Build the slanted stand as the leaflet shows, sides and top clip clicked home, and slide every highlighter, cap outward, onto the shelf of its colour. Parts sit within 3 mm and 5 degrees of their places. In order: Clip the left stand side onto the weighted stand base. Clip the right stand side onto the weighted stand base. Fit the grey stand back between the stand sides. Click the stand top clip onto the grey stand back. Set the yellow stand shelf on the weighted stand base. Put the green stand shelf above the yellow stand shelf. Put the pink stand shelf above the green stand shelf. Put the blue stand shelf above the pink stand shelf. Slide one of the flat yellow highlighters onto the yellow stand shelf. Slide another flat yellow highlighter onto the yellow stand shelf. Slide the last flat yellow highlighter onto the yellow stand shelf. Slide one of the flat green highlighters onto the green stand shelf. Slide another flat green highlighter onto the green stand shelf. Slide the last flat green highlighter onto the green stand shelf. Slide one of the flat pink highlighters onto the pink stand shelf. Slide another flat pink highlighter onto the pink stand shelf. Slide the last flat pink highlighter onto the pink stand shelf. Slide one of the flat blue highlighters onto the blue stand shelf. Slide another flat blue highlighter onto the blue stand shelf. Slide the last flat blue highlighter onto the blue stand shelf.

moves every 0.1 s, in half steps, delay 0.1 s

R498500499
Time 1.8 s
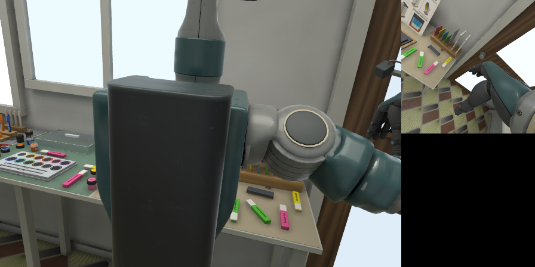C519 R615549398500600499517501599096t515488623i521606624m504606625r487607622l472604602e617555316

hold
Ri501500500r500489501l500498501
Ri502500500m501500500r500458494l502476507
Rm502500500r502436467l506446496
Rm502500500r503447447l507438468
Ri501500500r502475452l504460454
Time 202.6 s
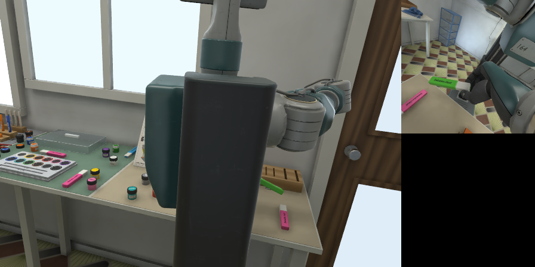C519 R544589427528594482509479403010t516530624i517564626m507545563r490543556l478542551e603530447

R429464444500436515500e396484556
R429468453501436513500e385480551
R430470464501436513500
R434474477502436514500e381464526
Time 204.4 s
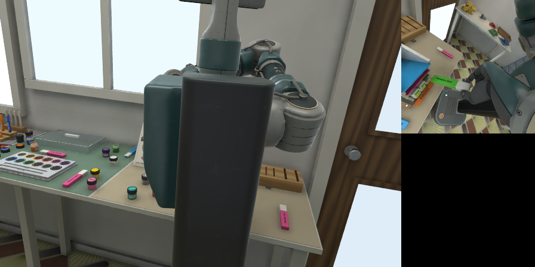C519 R512576420502600509597500476011t517529625i515564626m507545563r490543556l478542551e550506459

hold
hold
R501502507503496499500e503492497
R505504518503494497500t500510497i502489497e505484494
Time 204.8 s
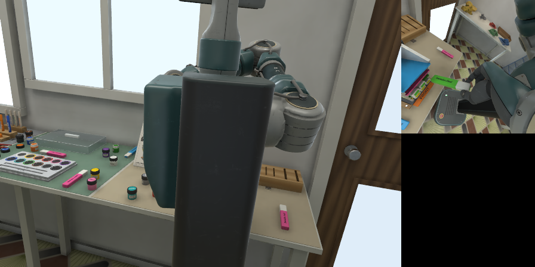C519 R512577421502599510597500477011t517529625i515564626m507545563r490543556l478542551e550506459

R504506520503496497500e505482494
R500508515e502484495
R494506508e499494497
R491504505e498500499
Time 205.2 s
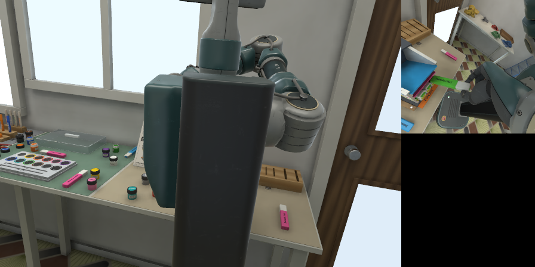C519 R513578424503599511598499479011t517529624i515564626m507545563r490543556l478542551e550503458

R495506506
R500508511
R501506507
hold
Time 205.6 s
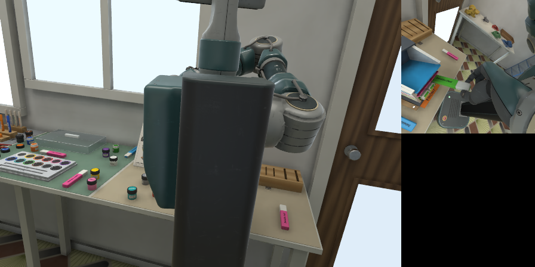C519 R513579427503599511598499479011t517529624i515564626m507545563r490543556l478542551e551504458

hold
hold
R504512515
R513524534t499510497
R515532544
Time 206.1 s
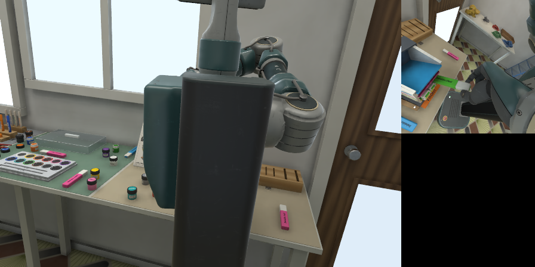C519 R513580428503599511598499479011t517529624i515564626m507545563r490543556l478542551e552505459

R512534542e524522506
R509534539t500512497i502488497e520516505
R508530536t500514496i502486495
R507528534t500512497i502488496
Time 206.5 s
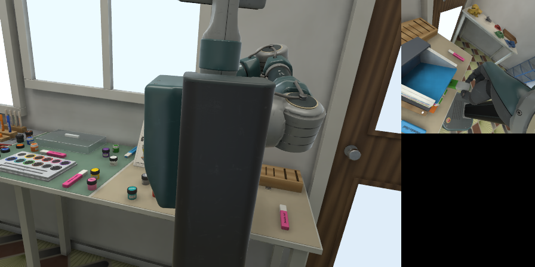C519 R516589438503599511598499479011t516529624i516564626m507545563r490543556l478542551e559510460

R507524529t500509497i501490497
R503514517t500503499i500497499
R500504504t500499500i500501500
Rt500499500i500502500
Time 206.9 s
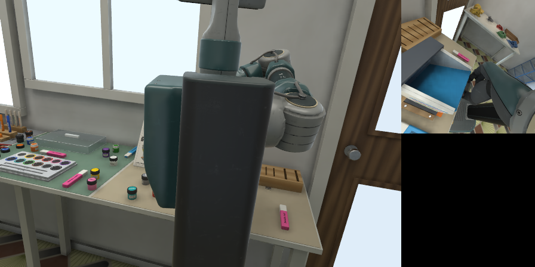C519 R518593444503599511598499479012t516528624i515564625m507545563r490543556l478542551e561513461

Rt500498500i500502500
Rt500498500i500502500
Rt500495500i500506500m500499502r500499501l500499501
Rt500496500i500505500m500499505r500499502
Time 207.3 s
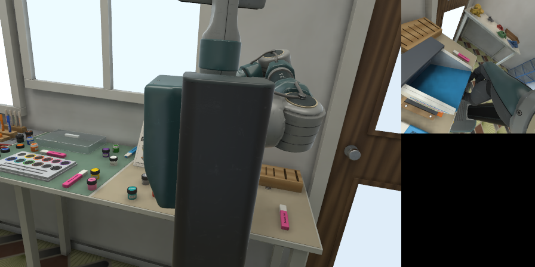C519 R518593444503599511598499479015t516526624i515567626m507545563r490543556l478542551e561513461

Rt499497500i500503500m500498507r500498506l501498505
Rm500499507r500499504l501499503
Rm500500506r500497505l501499506
Rr500498503
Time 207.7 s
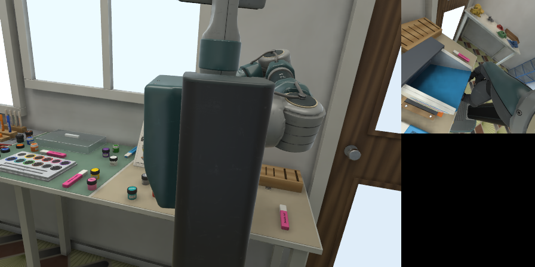C519 R518593444503599511598499479020t515522624i515571626m507543570r490541561l478540555e561513461

Rr500499503l500499504
Rm500500502r500500502l500500502
hold
R498498495500502500500t500499500i500501500r500501502
R493484473499508497500
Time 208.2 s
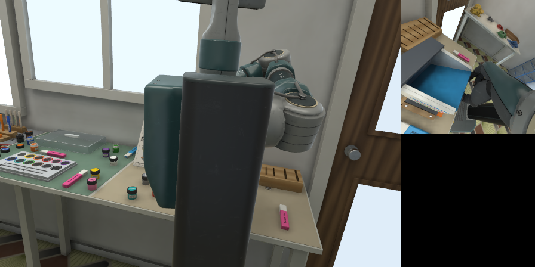C519 R518593444503599511598499479020t515522624i515571626m507543574r490539565l478539559e561513461

R492468450498518495500
R503466444495536491500e495486496
R519474452494554489500e522486495
R535484465493564486500e543496493
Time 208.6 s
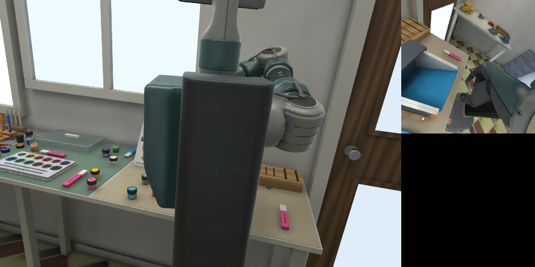C519 R518588435508599509594495465021t515522624i515572626m507543574r490540566l478539559e559511460

R545492474493566486500e559504491
R549498483493564486500e576506488
R552502491496564485500e578508482
R555506499496564485500e588512476
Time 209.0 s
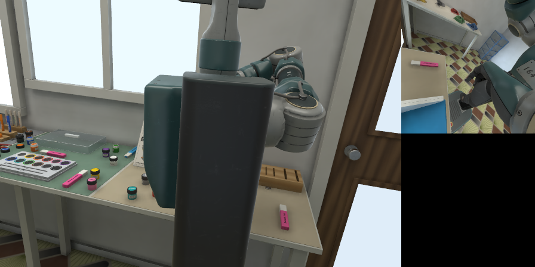C519 R529585429522598496561483423021t515522624i515572626m507543574r490540566l478539559e575511457

R557510504496564485500e593514469
R562514508496564485500e591516462
R562518513496562485500e589518457
R562520519497562483500
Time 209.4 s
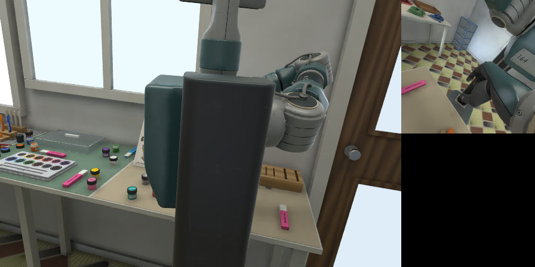C519 R541587430527595483522477405021t515522624i515572626m507543574r490540566l478539559e590513452

R564524524497562483500e587538447
R565528527495562482500e584548444
R564530529496562480500e574552443
R560532531496562480500
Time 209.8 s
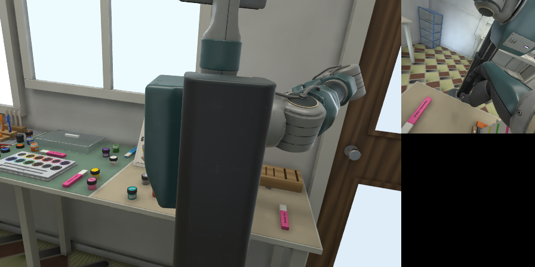C519 R557593435527590464468473409021t515522624i515572626m507543574r490540566l478539559e612523437

R560534533496562480500e549538450
R559536535496562480500e544540450
R559536535495562482500
R555538533495562482500e529532460
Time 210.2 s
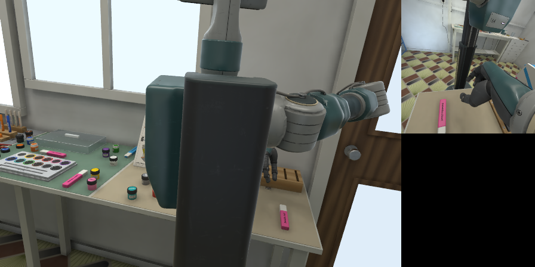C519 R570601442519584450427478436021t515522624i515572626m507543574r490540566l478539559e622531427

R551542534493562482500
R549542533493562482500
R545544531495562482500e517528468
R542548528494562484500
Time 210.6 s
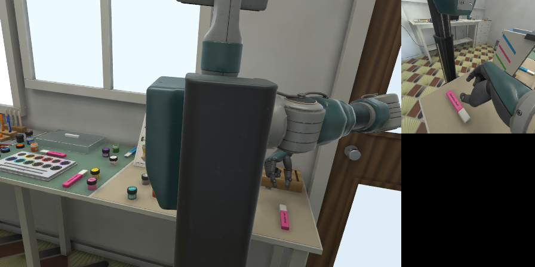C519 R580610449504580440403488478021t515522624i515572626m507543574r490540566l478539559e626537420

R538552523494560484500
R525552518497550488500
R516546509498538490500
R507526503499520493500
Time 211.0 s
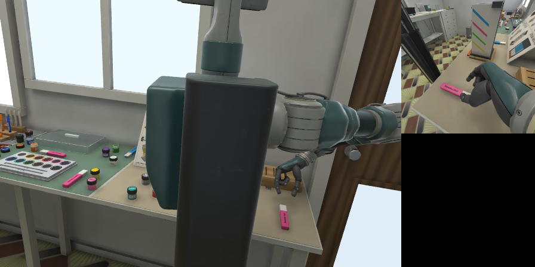C519 R587621454487577438402498518021t515522624i515572626m507543574r490540566l478539559e628541415

R500508500502506496500
hold
hold
hold
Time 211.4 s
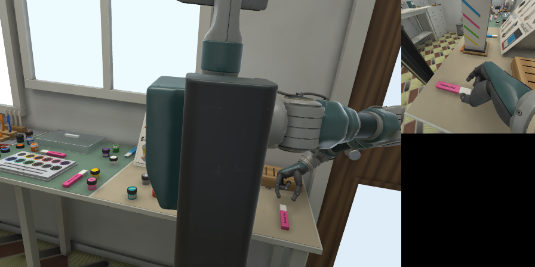C519 R587624455485578439403500524021t515522624i515572626m507543574r490540566l478539559e628541415

hold
R497498497
hold
R496498498
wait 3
R496514498500498500500
R496532498
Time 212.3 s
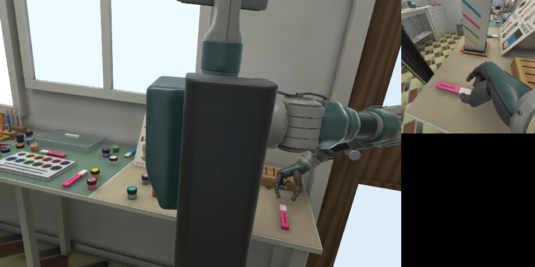C519 R587624455485578439403500524021t515522624i515572626m507543574r490540566l478539559e628542415

R496538498500498500500
R496534498500498500500e490530513
R498530499
R499528497
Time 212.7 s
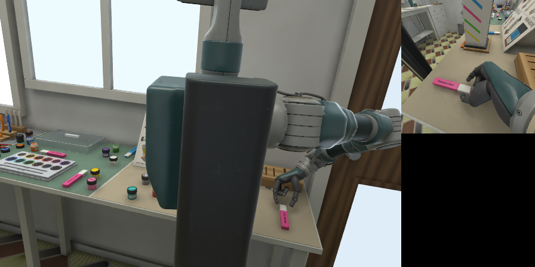C519 R587632455486577438402500522021t515522624i515572626m507543574r490540566l478539559e626547418

R498516499
hold
hold
Rt499503500i500496500
Rt500505500i500494500
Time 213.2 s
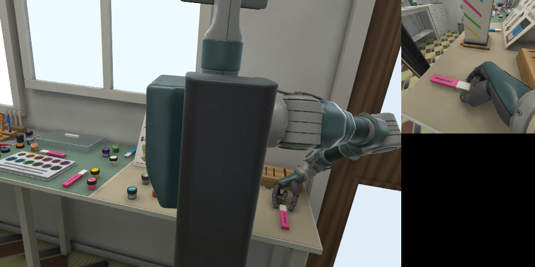C519 R587635455486578438402500522022t516521624i515572626m507543574r490540566l478539559e625548419

hold
Rt500504500i500494500
Rt499504500i500494500
Ri500494500
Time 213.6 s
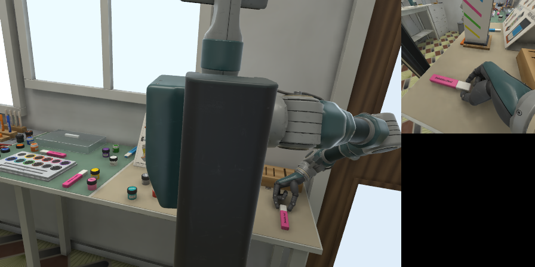C519 R587635455486578438402500522013t516526624i515566626m507543574r490540566l478539559e625548419

Rt499500500i500497499
Rt500506498i501493497m500500499r500500499
Rt501512497i502488496m500500497r500500497l501500497
Rt500509498i501492498
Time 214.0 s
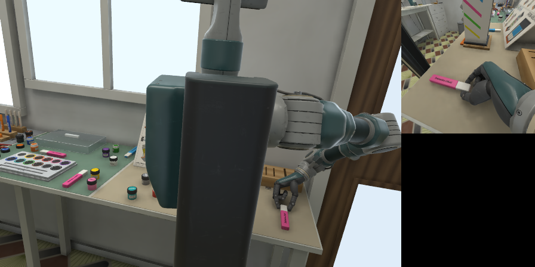C519 R587635455486578438402500522012t515526624i515563625m507543574r490540565l478539559e625548419

Rt500507499i500494499m500500497r500500497
Ri501494499m500500497r500500497l501500498
Rm500500497l500500498
Rm500500497r500500497l500500498
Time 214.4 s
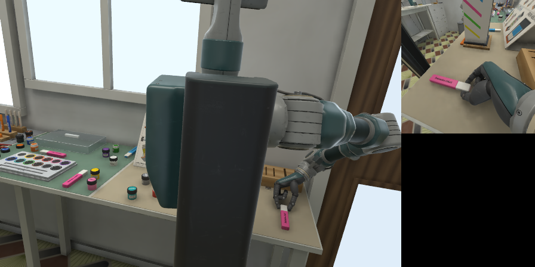C519 R587635455486578438402500522011t516527624i515563626m507544570r490540562l479539556e625548419

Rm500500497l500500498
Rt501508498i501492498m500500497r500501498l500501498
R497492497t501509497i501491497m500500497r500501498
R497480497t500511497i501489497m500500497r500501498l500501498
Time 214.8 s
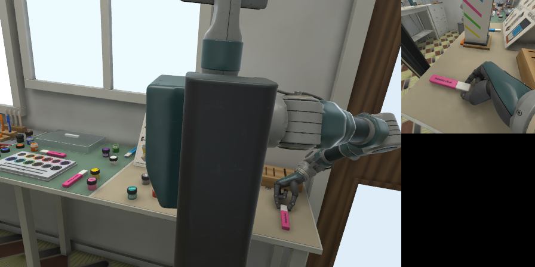C519 R587635455486578438402500522011t516527624i516563626m507544567r490540559l478540553e626548419

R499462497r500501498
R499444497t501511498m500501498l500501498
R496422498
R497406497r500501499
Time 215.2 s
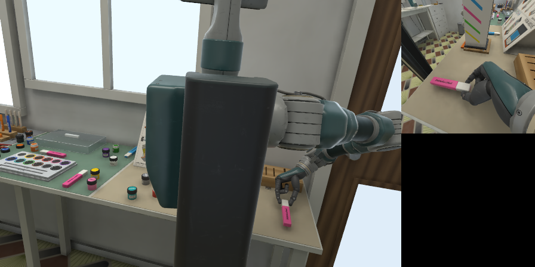C519 R587625455486578439402500522011t515527624i515563626m507544564r490541557l478541551e629543414

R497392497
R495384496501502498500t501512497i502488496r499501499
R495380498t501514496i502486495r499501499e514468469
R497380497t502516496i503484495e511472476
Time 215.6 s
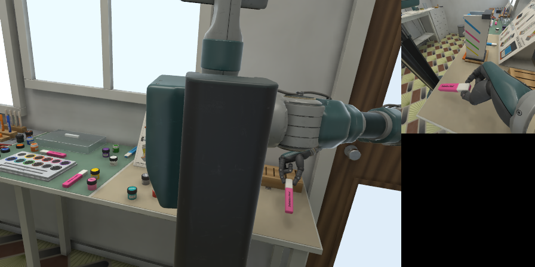C519 R586602455486579440403501523011t515527624i515562626m507545563r490542556l478542551e632536405

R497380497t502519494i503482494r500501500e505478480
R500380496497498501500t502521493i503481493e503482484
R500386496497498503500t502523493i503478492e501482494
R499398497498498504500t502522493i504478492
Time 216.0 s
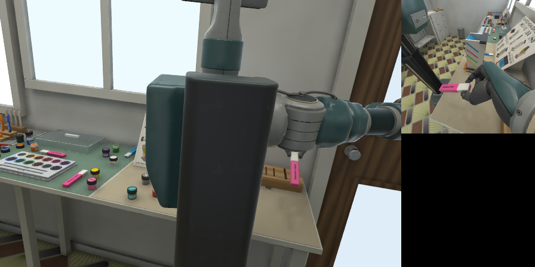C519 R587576455487578439403501523010t516528624i515562626m507545563r490543556l478542551e633532402

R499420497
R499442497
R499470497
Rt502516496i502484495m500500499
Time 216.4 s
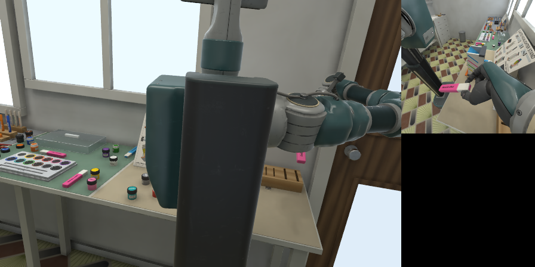C519 R587561455486578439403500522010t516528624i516562626m507545563r490543556l478542551e633530402

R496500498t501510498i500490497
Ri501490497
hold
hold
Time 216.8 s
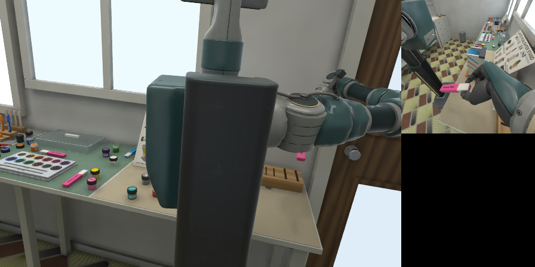C519 R587560455486578439402500522011t515527625i515563626m507545562r490543556l478542551e633530402

B500502500
B500505499
B501510498
B502516497
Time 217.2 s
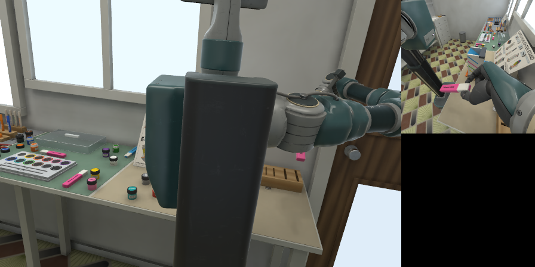C519 R586560455486578439403500522011t515527625i516562626m507545562r490543556l478542551e631530402

B503521497
B504526496
B504531495
B505536494
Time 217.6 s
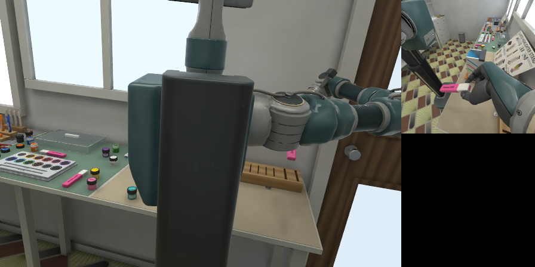C519 R577560455485578439403500523011t515527625i516562626m507545562r490543556l478542551e621530402

B505541493
Rt502511497 B506545493
B506549492
B507553491
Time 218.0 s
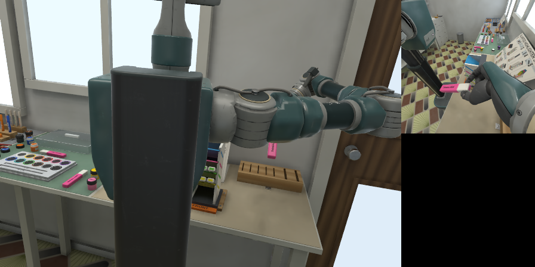C519 R563560456484578439403500525011t516527625i516563626m507545562r490543556l478542551e608530401

B508556490
B508559490
B508563490
B509566490
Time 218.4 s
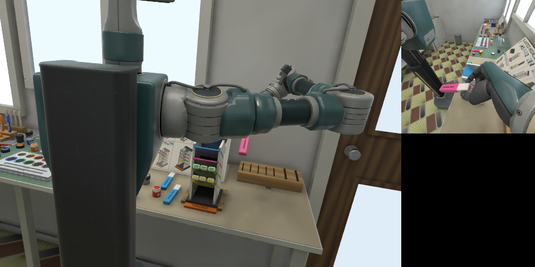C519 R539560457482578440404500528011t516528624i516563626m507545562r490543556l478542551e578530401

B510568489
B510570489
B510571488
B510572488
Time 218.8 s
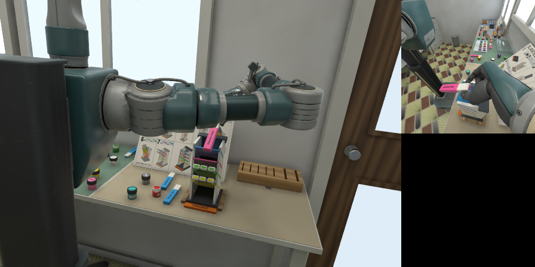C519 R512560460480578440405500531011t516528624i516563626m507545562r490543556l478542551e549530403

B510573488
B510575488
B510575488
B510574487
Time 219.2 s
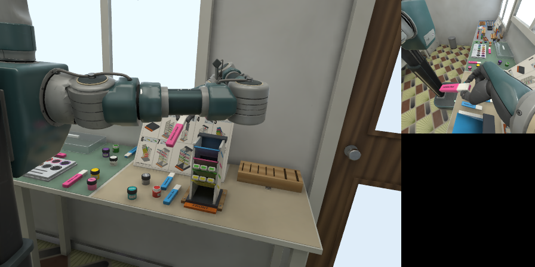C519 R483560464478578441406500535011t516528624i516563626m507545562r490543556l478542551e518530405

B510573488
B510572488
B510571489
B509569488
